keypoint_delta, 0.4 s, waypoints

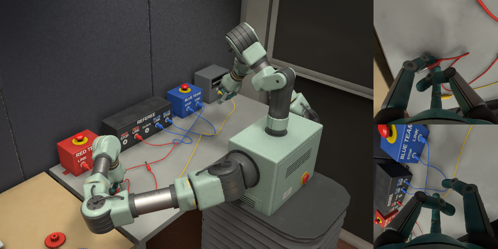R 161 857 1615, -36 87 35, 63 50 -59, 33, tips 0 28 102, 20 11 146, -19 12 147. L -256 1009 1155, 4 98 20, 19 -21 96, 19, tips 0 -28 101, 12 -3 147, -12 -4 147. Base. Camera 1027, 0 53 85, 100 -1 0

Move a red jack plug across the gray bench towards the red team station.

R500500500503502497497498503t500500500i499499499m500500500 L500500500502498509498502490t500499501i508495499m492495499 B500500500
